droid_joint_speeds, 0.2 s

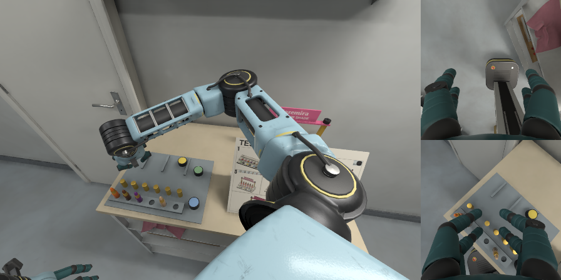R joints 93 43 -103 107 -122 77 -4, 552 -180 202, 47 -16 -87, -27 -96 4, 28, tips 19 -22 131, 19 22 131, -19 22 131, -19 -22 131. L joints 49 47 -67 120 -118 96 -24, 383 150 119, 0 0 -100, 0 -100 0, 112, tips 19 66 131, 19 -66 131, -19 -66 131, -19 66 131. Torso joints 811. Base. Head -50 45. Camera 106 -63 664, 45 -55 -70, -77 -64 0

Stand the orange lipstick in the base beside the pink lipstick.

[-0.25, -0.55, -0.12, -0.55, -0.20, -0.50, -0.17, 0.75, 0.000, 0.000, 0.000, 0.000, 0.000, 0.000, 0.000, 0.000, 0.000, 0.000, 0.000, 0.000, 0.00, 0.00, 0.00, 0.00, 0.00, 0.00, 0.00, 0.00, 0.000, 0.000, 0.000, 0.000, 0.000, 0.000, 0.000, 0.000, 0.000, 0.000, 0.000, 0.000, 0.001, 0.000, 0.000, 0.00, 0.00, 0.00]
